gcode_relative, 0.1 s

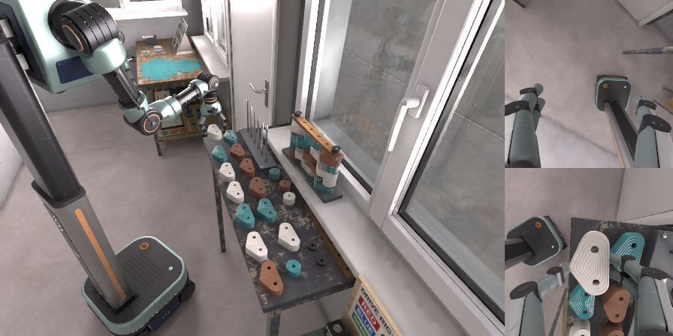R 501 -177 78, 6 5 -100, 91 -42 3, 52, tips 0 -35 145, 12 35 146, -12 34 146. L 424 327 176, 0 0 -100, 0 -100 0, 126, tips 0 75 145, 12 -74 147, -12 -74 147. Base. Camera -295 -1039 782, 61 49 -62, 62 -78 0

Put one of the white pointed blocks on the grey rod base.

T1 G91 G1 X1.0 Y-3.3 Z7.8 A-1.1 B-0.5 C3.6 S37.3
